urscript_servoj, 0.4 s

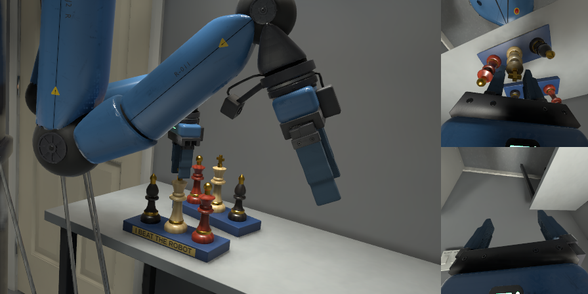R joints 26 -10 144 0 -107 4, 375 -358 328, 41 -20 -89, 49 87 3, 94. L joints -3 -21 129 0 -109 14, 298 204 185, 0 0 -100, -19 98 0, 39. Torso joints 831. Base. Camera 86 -852 467, 27 94 -19, 96 -26 10
servoj([0.4488, -0.1785, 2.5211, -0.0012, -1.8660, 0.0702]) # right
rq_move(0) # right
servoj([-0.0580, -0.3646, 2.2587, -0.0044, -1.8957, 0.2442]) # left
rq_move(149) # left
set_torso([0.831])
set_base([0.000, 0.000, 0.0000])

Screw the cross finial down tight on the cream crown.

servoj([-0.0581, -0.3642, 2.2588, -0.0044, -1.8961, 0.2514]) # left
rq_move(255) # left
set_base([0.000, 0.000, -0.0003])
